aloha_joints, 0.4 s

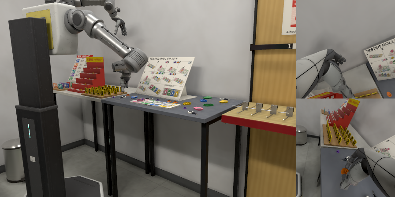R joints 4 57 -44 130 33 -49 23, 425 -216 917, -8 10 -99, 77 63 0, 10, tips 17 33 122, 18 70 123, 7 48 70, -11 45 62. L joints 115 37 -89 78 -95 72 -112, 673 -42 1348, 0 0 -100, -100 0 0, 104, tips 9 10 133, 25 -112 135, 7 -113 135, -11 -113 131. Torso joints 892. Base. Camera -933 -1251 1196, 84 51 -19, 51 -86 -3
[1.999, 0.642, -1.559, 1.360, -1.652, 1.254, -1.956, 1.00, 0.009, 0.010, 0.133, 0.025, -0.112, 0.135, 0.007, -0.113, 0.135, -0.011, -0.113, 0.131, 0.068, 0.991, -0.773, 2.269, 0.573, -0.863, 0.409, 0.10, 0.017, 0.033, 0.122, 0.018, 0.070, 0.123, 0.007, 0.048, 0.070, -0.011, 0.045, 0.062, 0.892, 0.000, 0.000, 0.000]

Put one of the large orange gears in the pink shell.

[1.998, 0.644, -1.559, 1.359, -1.652, 1.254, -1.958, 1.00, 0.009, 0.010, 0.133, 0.025, -0.112, 0.135, 0.007, -0.113, 0.135, -0.011, -0.113, 0.131, -0.080, 1.175, -0.632, 2.183, 0.685, -0.645, 0.399, 0.00, 0.017, 0.039, 0.120, 0.019, 0.064, 0.122, 0.007, 0.048, 0.068, -0.011, 0.047, 0.060, 0.892, 0.000, 0.000, 0.000]
